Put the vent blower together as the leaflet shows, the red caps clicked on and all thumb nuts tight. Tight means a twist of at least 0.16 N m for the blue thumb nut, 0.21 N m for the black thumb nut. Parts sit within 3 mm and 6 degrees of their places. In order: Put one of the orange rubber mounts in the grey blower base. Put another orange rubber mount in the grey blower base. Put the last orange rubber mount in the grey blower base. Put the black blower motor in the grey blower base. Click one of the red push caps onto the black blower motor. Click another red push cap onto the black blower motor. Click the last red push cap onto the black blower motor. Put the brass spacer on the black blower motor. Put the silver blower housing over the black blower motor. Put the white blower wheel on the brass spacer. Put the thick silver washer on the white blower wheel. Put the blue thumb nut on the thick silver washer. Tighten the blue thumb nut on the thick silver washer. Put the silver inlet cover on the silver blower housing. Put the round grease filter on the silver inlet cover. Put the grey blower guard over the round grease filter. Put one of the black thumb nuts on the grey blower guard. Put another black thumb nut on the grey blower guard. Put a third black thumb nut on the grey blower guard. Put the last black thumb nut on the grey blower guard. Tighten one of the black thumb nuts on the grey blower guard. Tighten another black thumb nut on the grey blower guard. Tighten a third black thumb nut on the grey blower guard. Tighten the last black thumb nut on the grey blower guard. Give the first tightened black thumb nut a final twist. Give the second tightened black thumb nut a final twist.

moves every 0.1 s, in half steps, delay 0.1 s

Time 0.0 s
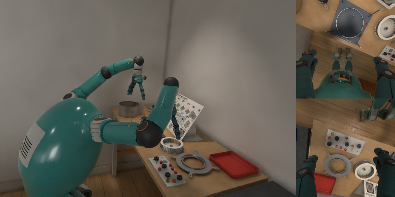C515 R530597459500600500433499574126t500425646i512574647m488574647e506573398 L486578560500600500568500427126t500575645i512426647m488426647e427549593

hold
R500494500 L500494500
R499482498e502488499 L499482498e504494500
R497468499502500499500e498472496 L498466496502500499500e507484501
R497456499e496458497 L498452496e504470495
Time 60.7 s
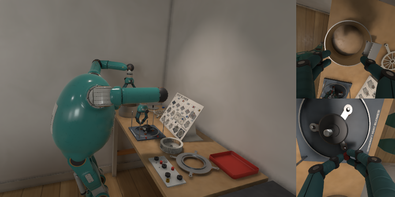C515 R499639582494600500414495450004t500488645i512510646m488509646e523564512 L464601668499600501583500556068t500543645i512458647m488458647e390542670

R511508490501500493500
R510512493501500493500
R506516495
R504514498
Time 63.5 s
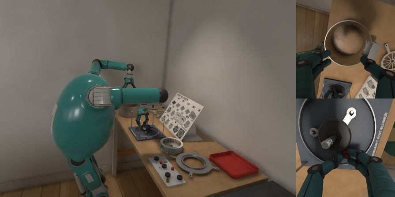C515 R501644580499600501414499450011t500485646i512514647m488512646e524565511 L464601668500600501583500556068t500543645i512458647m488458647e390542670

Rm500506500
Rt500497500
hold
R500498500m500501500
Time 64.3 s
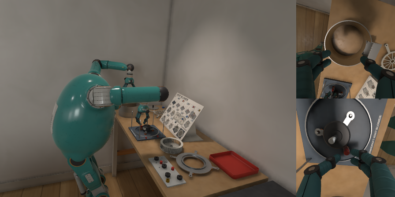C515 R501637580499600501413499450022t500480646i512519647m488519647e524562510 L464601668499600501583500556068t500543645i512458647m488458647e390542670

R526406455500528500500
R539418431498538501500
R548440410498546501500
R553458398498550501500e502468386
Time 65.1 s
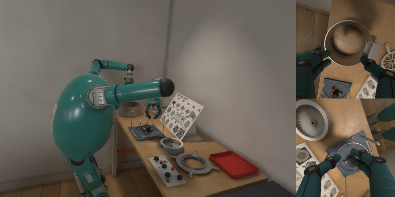C515 R519613543499600501401499510022t500480646i512519647m488519647e525545472 L464601668500600501583500556068t500543645i512458647m488458647e390542670

R547516386498548501500e463502393
R544520385498548501500e457506399
R542524386500548500500e449502405
R538530386498546501500
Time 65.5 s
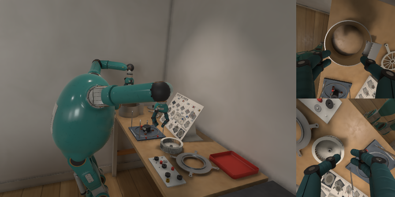C515 R530618515499600501413499550022t500480646i512519647m488519647e513545442 L464601668499600501583500556068t500543645i512458647m488458647e390542670

R537530384498546501500
R535536385498546501500
R534540386499546498500
R530542388499548498500
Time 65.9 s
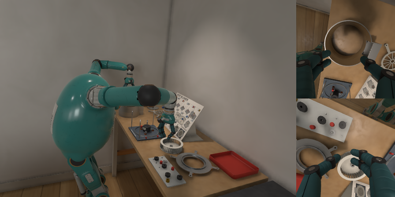C515 R537624492499600501432499574022t500480646i512519647m488519647e504547430 L464601668500600501583500556068t500543645i512458647m488458647e390542670

R527544391500548500500
R524548398500546500500
R518546412498542501500
R513542430498536501500
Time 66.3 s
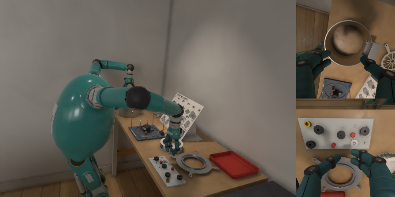C515 R542634469500600501463499593022t500480646i512519647m488519647e494547420 L464601668500600501583500556068t500543645i512458647m488458647e390542670

R508538455499524498500
R506532477499512498500
R502518490500506500500
hold
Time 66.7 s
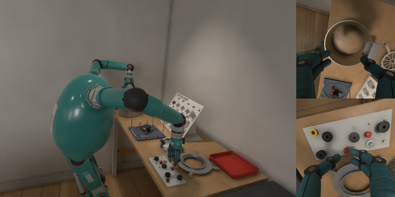C515 R544642460500600500478500598022t500480646i512519647m488519647e492549419 L464601668499600501583500556068t500543645i512458647m488458647e390542670

hold
hold
R500518500
R500534500
R500538500
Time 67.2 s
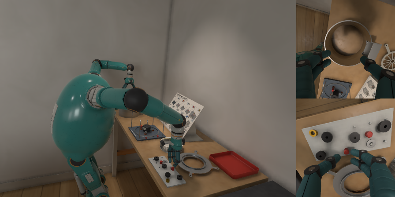C515 R544643460500600500478500598022t500480646i512519647m488519647e492549419 L464601668500600501583500556068t500543645i512458647m488458647e390542670

R501530502
R500518500
hold
hold
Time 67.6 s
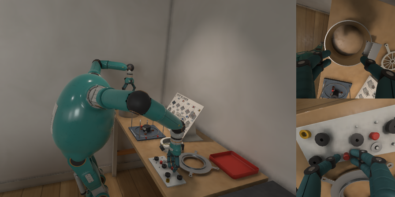C515 R544650460500600500478500598022t500480646i512519647m488519647e494552420 L464601668499600501583500556068t500543645i512458647m488458647e390542670

Rt500505500i500495500m500496500
Rt500506500i500494500m500495500
Rt500506500i500494500m500495500
Rt500506500i500494500m500495500
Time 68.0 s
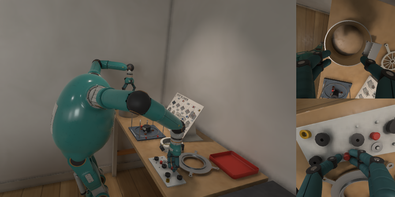C515 R544650460500600500478500598014t500484646i512515647m488515647e494552420 L464601668499600501583500556068t500543645i512458647m488458647e390542670

Rt500506500i500494500m500495500
Rt500503500i500494500m500498500
Rt500504498i500497499m500498499
Rt500509495i500493496m500493497
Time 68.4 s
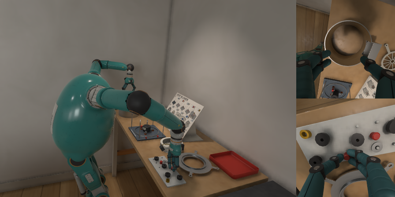C515 R544650460500600500478500598007t500488646i512511648m488513647e494552420 L464601668499600501583500556068t500543645i512458647m488458647e390542670

Rt500514493i500490495m500489495
Rt500511495i500492496m500491496
hold
Rm500492497
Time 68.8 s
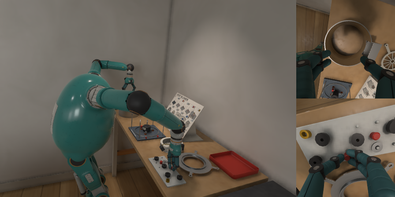C515 R544650460500600500478500598004t500489645i512510646m488512646e494552420 L464601668499600501583500556068t500543645i512458647m488458647e390542670

hold
hold
R499484503
R496466509
R485460528500502500500
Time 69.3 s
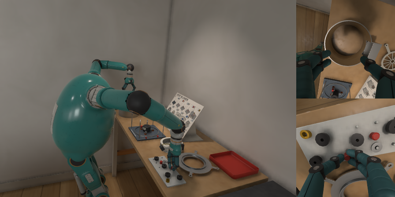C515 R544648460500600500478500598004t500489645i512510646m488512646e493550419 L464601668499600501583500556068t500543645i512458647m488458647e390542670

R473464552500504500500
R463466577500504500500e511488512 Le500500500
R457466596503504501500
R456468606503506501500
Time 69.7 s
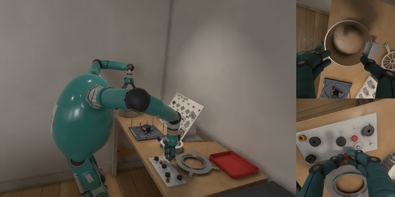C515 R538639474501600500481500598004t500489645i512510646m488512646e495548422 L464601668499600501583500556068t500543645i512458647m488458647e390542670

R456474611501506502500
R461476612503506501500
R466478614503506501500e562504563
R469480615e565502574
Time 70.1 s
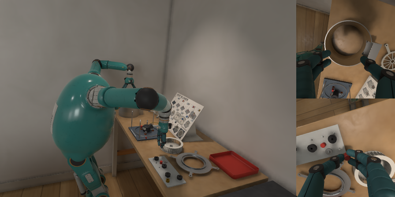C515 R529634498501600502485498599004t500489645i512510646m488512646e507550433 L464601668499600501583500556068t500543645i512458647m488458647e390542670

R473482618503504501500e565504590
R479484617503506501500
R483486619503506501500
R487490619503506501500
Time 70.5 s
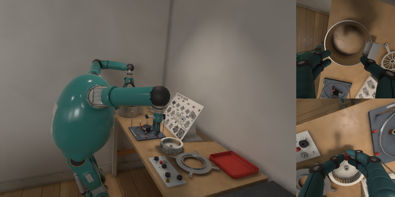C515 R524630521501600503488498599004t500489645i512510646m488512646e518550448 L464601668499600501583500556068t500543645i512458647m488458647e390542670

R493494621503506501500
R499498620502506499500e526506617
R503502620502506499500e518506617
R506510616503506501500t500511495i500491496m500490496e509516610
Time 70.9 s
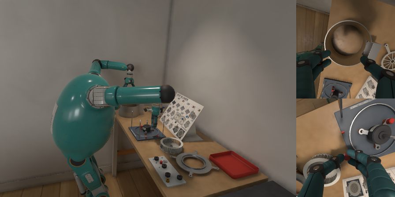C515 R522629548501600503493497600004t500489645i512510646m488512646e526553473 L464601668499600501583500556068t500543645i512458647m488458647e390542670

R509520610503504501500t500513495i500490496m500489496e501524603
R510528589504504498500t500514493i500489495m500488495
R509536565504504498500
R506540537
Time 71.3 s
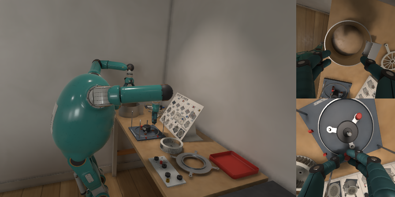C515 R524634573501600504498496600004t500490645i512510646m488512646e527559499 L464601668499600501583500556068t500543645i512458647m488458647e390542670

R504534516t500513494
R502520504
hold
R500500500
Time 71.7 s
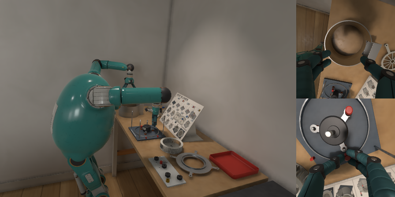C515 R525640576501600505498495600003t500490645i512510646m488512646e526562501 L464601668499600501583500556068t500543645i512458647m488458647e390542670

hold
R499500498
R493504495
R487510493502500499500
R489514492
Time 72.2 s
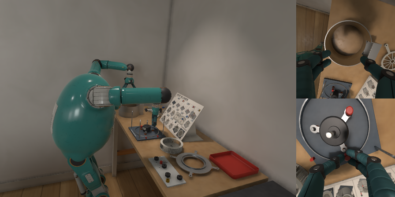C515 R524640576502600505498495600003t500490645i512510646m488512646e527562500 L464601668499600501583500556068t500543645i512458647m488458647e390542670

R495514494
R498514496
R498512501
R498514501
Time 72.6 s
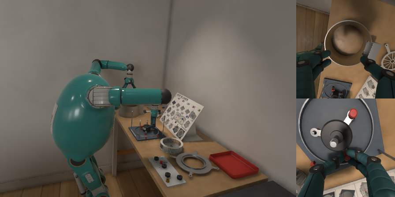C515 R523643575502600506498494600003t500490645i512510646m488512646e527564500 L464601668499600501583500556068t500543645i512458647m488458647e390542670

R500514500
R502512499
R502512499
R500516500
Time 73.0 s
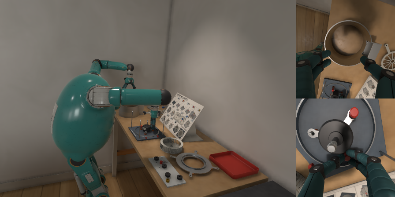C515 R522645575502600506498494600003t500490645i512509646m488512646e527565500 L464601668500600501583500556068t500543645i512458647m488458647e390542670

R500516500i500491497m500488495
R502514499
hold
R502508499
R502502499
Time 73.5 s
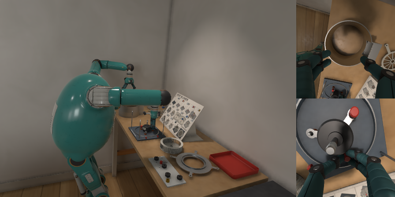C515 R522646575502600507498493600003t500490645i512508645m488511645e527566500 L464601668499600501583500556068t500543645i512458647m488458647e390542670

R502496499
R502490499
hold
Rt500512495i500492497m500489496
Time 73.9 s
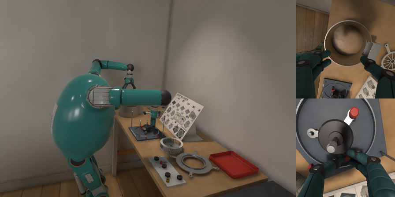C515 R522645575502600506498494600003t500490645i512509646m488512646e527565500 L464601668499600501583500556068t500543645i512458647m488458647e390542670

Rt500513494i500491496m500488495
hold
Rt500510495i500493497m500490496
Rt500503499i500497499m500497499
Rt500499500i500501500m500501500
Rt500498500i500502500m500502500
Rt500497500i500503500m500503500
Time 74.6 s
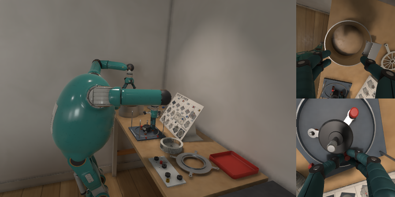C515 R522645575502600506498494600007t500488646i512511647m488513647e527565500 L464601668500600501583500556068t500543645i512458647m488458647e390542670

R500498500t500496499i500503499m500504499
Rt500493500i500507499m500507500
Ri500508499m500504500
Ri500505500
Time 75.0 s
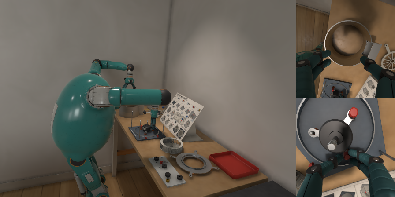C515 R523644575502600506498494600018t500482645i512516646m488519646e527565500 L464601668499600501583500556068t500543645i512458647m488458647e390542670

Ri500501500
R499498498
R499478498e500480500
R499454498500502500500
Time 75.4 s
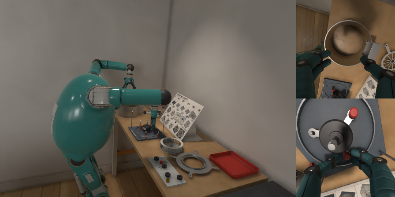C515 R522644575502600506498494600022t500480646i512519646m488519646e527563499 L464601668499600501583500556068t500543645i512458647m488458647e390542670

R497432486500506500500
R494422467500512500500
R490428438498520501500
R488442412497526504500
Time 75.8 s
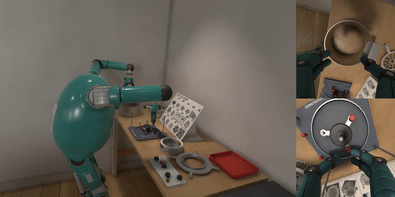C515 R522631571503600506503494600022t500480646i512519646m488519646e527556495 L464601668500600501583500556068t500543645i512458647m488458647e390542670

R490462393499530503500e493462398
R491478381499532503500e486470386
R493492378497532504500e478482383
R497502376497532504500e469492383
